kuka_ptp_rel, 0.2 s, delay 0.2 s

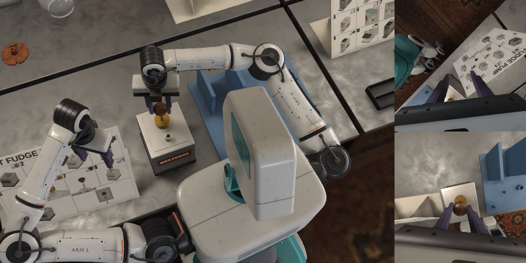R joints 108 -3 -89 69 -73 96 -83, 450 75 262, 0 0 -100, -42 -91 0, 43. L joints 142 65 -105 114 -56 110 12, 330 303 358, 0 0 -100, 65 76 0, 63. Torso joints 354. Base. Camera -189 240 1460, 39 -18 -90, -42 -91 -1

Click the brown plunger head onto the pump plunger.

R: PTP_REL {A1 -0.23, A2 0.02, A3 -0.14, A4 0.21, A5 -0.15, A6 -0.23, A7 0.13}
R: GRIP(4.1)
